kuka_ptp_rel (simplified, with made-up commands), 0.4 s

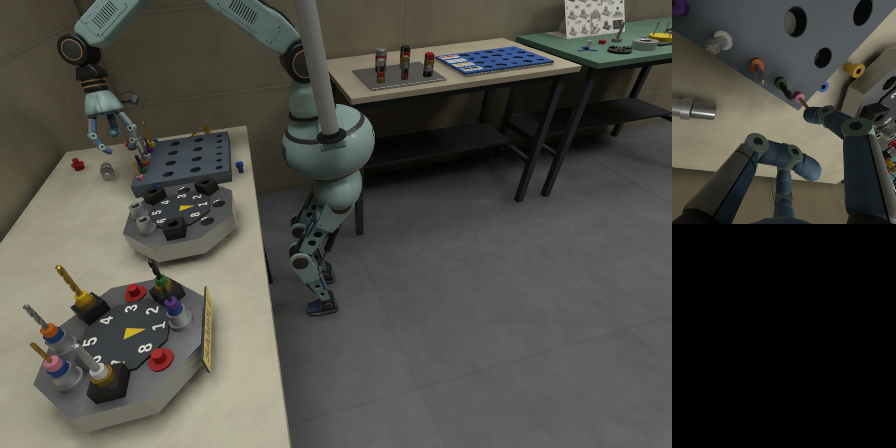R joints -14 34 83 19 61 -106, 514 210 993, -12 30 -95, -32 89 32, 48, tips 0 28 102, 29 17 146, -29 17 146. Torso joints 287. Base. Camera -53 1188 1437, -3 -77 -63, -100 8 -5

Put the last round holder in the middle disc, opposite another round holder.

PTP_REL {A1 8.07, A2 12.94, A3 -21.88, A4 2.81, A5 13.01, A6 -8.37}
GRIP(47.8)
